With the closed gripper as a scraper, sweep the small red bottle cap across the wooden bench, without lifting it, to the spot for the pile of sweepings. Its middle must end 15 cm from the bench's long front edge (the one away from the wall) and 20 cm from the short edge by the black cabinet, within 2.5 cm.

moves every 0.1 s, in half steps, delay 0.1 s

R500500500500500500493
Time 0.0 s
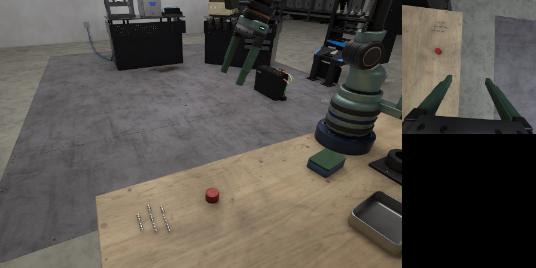C532 R520552404466594495464493593080

R499504493501494501500
R498512483504482502481
R499522469508468500500
R495530456511458501485
R493534447513450502500
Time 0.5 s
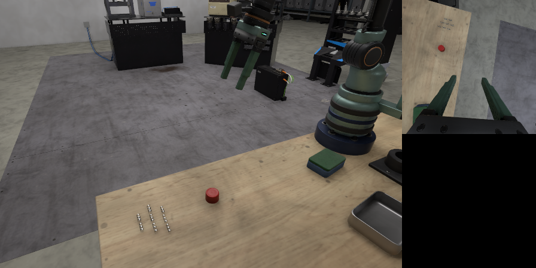C532 R520555401467594493453489587061

R496538442514444504485
R499542439514442506500
R500546441514444506485
R501548442514444506500
R503548443515444505484
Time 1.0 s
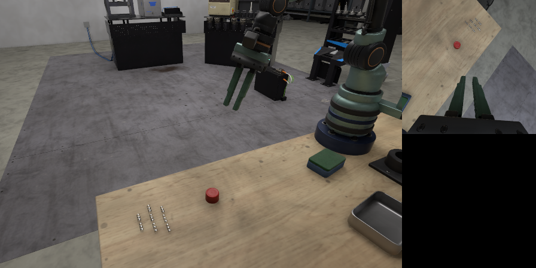C532 R519566387467594489418478552016

R501550445514446506500
R498554448514446506500
R498556453514446506500
R498556456514448506500
R499560457512448508500
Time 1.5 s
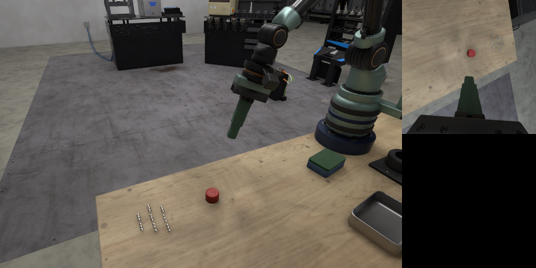C532 R518581372469594485405468497000

R499562460512450508500
R497562464512454508500
R497560473511458506500
R498552480511464506500
R498542489508470506500
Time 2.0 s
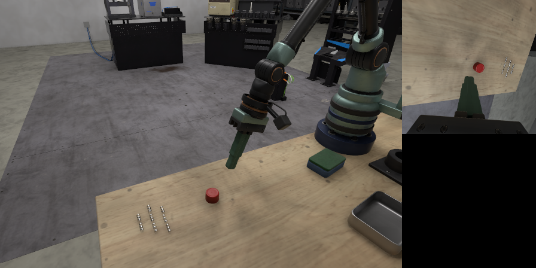C532 R518598363470594483418466454000

R497532494507478505500
R499522496506486503500
R499514499501492501500
R499504499501496501500
hold
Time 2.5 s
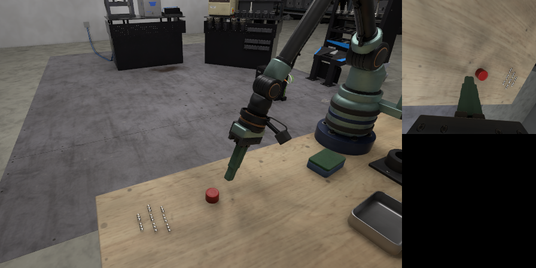C532 R517604362470594483427466441000

R500500500
hold
R499506501
R493516501500498500500
R489524499501496501500
R487526498501496501500
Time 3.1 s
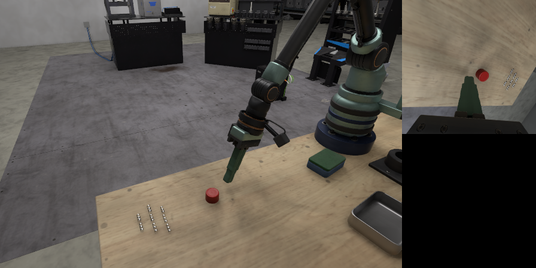C532 R516606362470594483428466440000

R486524494501496501500
R485518489501496501500
R484510485
R478502482499498501500
R474500478
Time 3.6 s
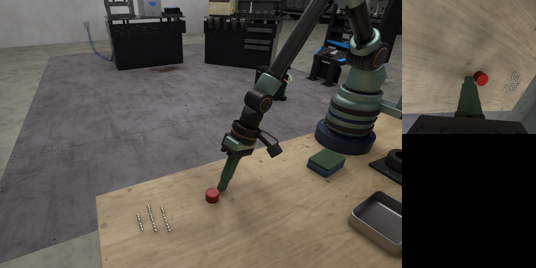C532 R512611359470594482430466437000

R470500476499500501500
R466500471499500501500
R465500467497500503500
R466502469
R469500472
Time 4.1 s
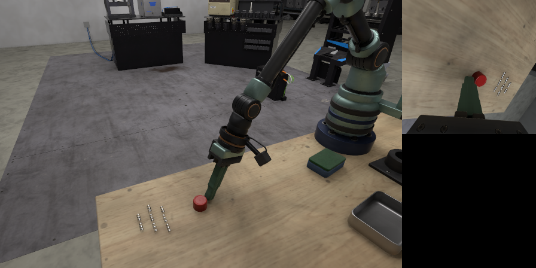C532 R503611352468593481431464437000

R473498476499500501500
R478498482
R485500489499500501500
hold
hold
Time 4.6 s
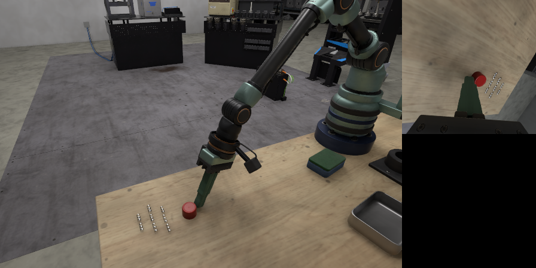C532 R498611347468593480431463438000

hold
R510490508
R518478514
R522456521
R523434522501502499540
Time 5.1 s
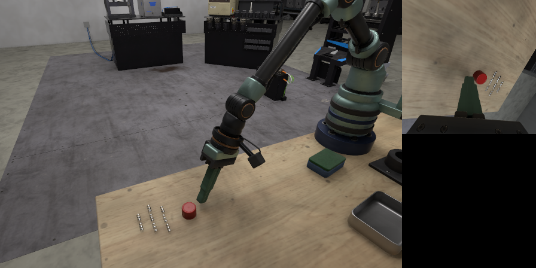C532 R500608349467592480431462438000

R527420521
R532416517500500497540
R532420517502500496540
R530430516502500496540
R523446514
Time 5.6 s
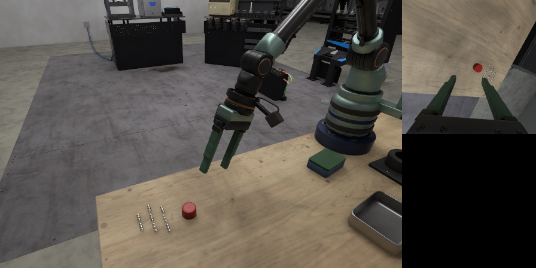C532 R508587354469593481430464438077

R519464509
R511482506
hold
hold
hold
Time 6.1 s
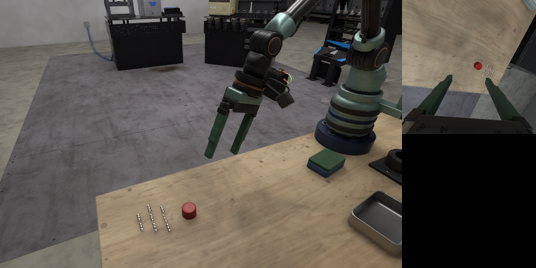C532 R511580356469593481430465438080

hold
hold
hold
hold
hold
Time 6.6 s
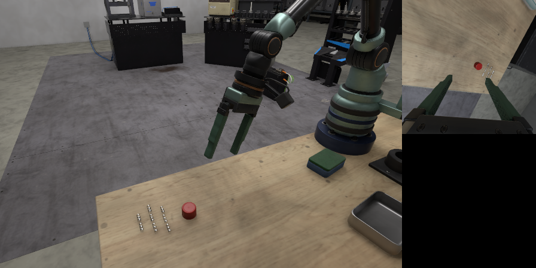C532 R511580356469593481430465438080

hold
hold
hold
hold
hold
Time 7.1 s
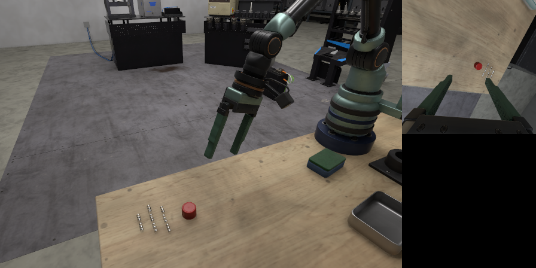C532 R511580356469593481430465438080

done
